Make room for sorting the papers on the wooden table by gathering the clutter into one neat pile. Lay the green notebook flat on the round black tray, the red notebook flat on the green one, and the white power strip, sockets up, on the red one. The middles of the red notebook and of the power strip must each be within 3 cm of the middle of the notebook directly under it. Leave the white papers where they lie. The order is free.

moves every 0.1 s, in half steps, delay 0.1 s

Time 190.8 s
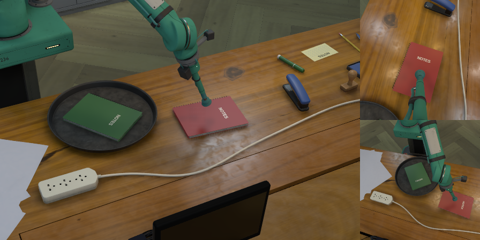C540 R530768589532593519574489433040e431653617

R509516508491500513500
R513526512488500522500
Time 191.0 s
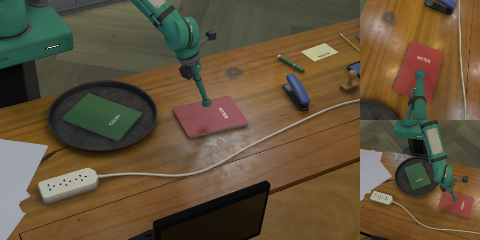C540 R531770589529594517574490434040e432654617

R513530509484500526500
R510536507483500528500
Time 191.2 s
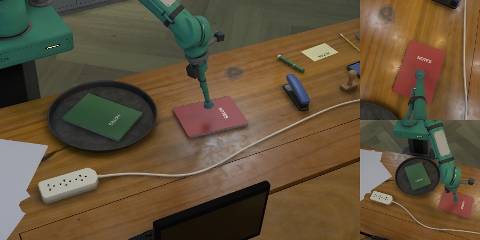C540 R533773590520597513575493434040e436658619

R507536504483500525460
R503530503487500521500
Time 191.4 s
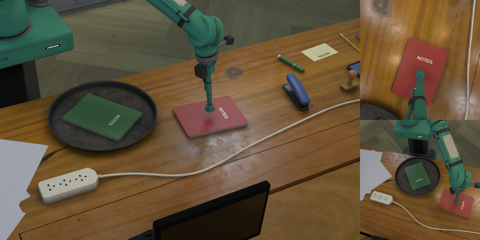C540 R534778591507600505575498434040e444670622

R499522501489500515500
R497520500493500507500
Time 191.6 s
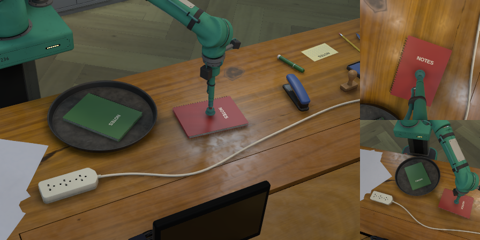C540 R534781591502600502575500434040e446674623

R499520501
R500510500
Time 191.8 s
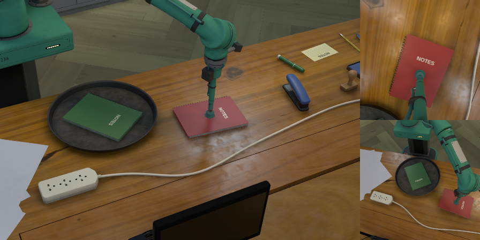C540 R534783591500600500576500434000e448678624

hold
R500500500
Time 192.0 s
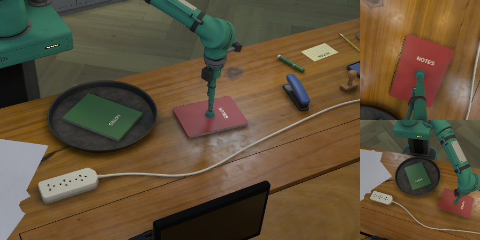C540 R534783591500600500576500434000e448679624

R500488500
R500464500
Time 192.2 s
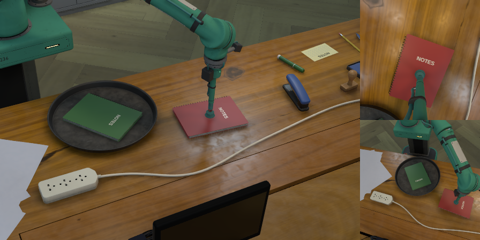C540 R534783591500600500575500434000e448678624

R501442499
R500430497
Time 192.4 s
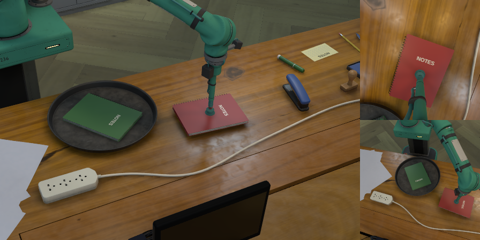C540 R534777591501600500576499434000e447675624

R499436499
R500448500
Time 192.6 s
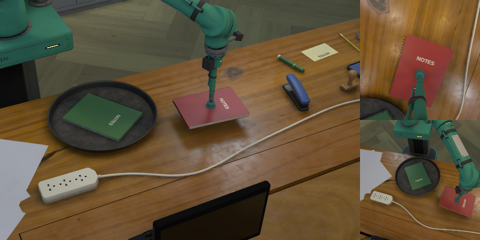C540 R534770591501600500576499434000e446671625

R499466499
R500480497
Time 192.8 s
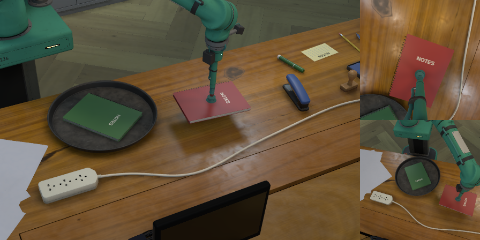C540 R534766591500600500576500434000e446670625

R501490499
hold
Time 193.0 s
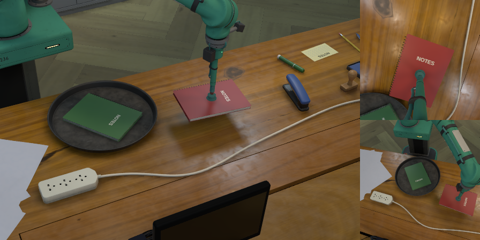C540 R534765591500600500576500434000e446670625

hold
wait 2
R501498499
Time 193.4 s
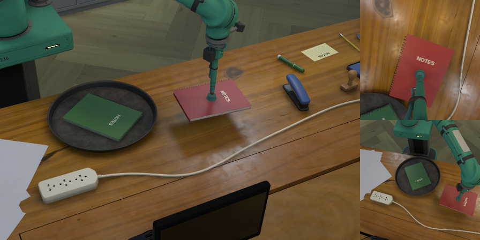C540 R534765591500600500576500434000e446670625

hold
hold
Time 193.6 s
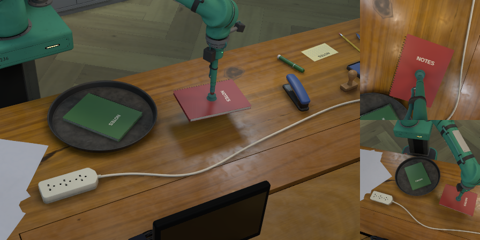C540 R534765591500600500576500434000e446670625

hold
R473498497500508500500
R446496497500516500500
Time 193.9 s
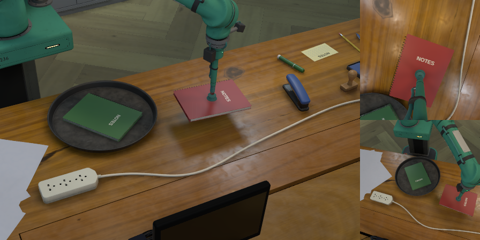C540 R534766591500600500575500434000e445667625

R429490495500520500500
R420492496501522501500
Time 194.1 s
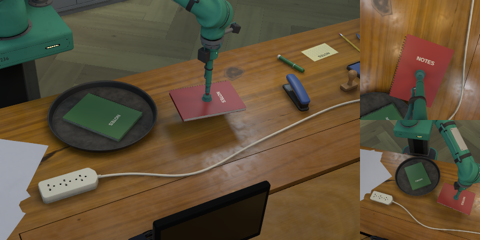C540 R529765591501600500571499430000e442662625

R413496495501524501500
R405494495500526503500
